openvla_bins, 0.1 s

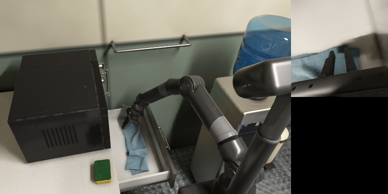R -130 181 1562, -51 73 46, -25 -64 73, 25. Camera 1824, 4 -76 -65

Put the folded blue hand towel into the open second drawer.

127 131 130 128 128 128 59
